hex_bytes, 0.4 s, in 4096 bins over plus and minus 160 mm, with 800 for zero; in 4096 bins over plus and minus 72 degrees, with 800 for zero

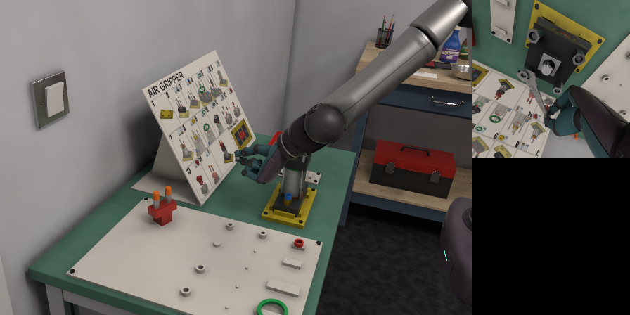R 37 469 912, -84 14 53, 10 99 -10, 0, tips 16 38 124, 19 51 126, 7 45 63, -10 43 56, -22 42 51. Base. Camera 588, 3 46 89, 100 -6 0

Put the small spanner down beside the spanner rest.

7DA77A860821855842FFF8007AA8257F383F80F800800800800800800800800800800800800
